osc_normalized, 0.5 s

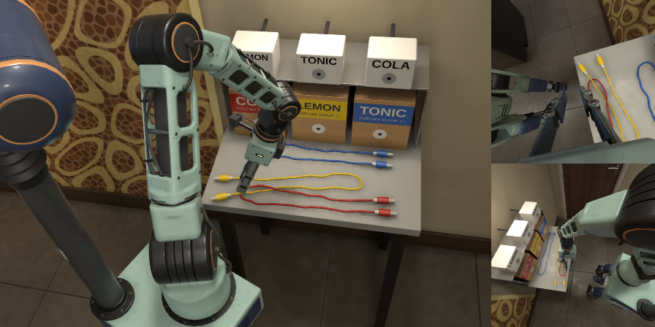R 357 132 961, -22 31 -92, 91 41 -8, 32. Base. Camera -242 -425 1960, 49 44 -75, 58 -81 -10

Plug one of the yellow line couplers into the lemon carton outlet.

[0.048, 0.435, -0.378, 0.109, -0.043, 0.490, 0.53, 0.000, 0.000, 0.000]
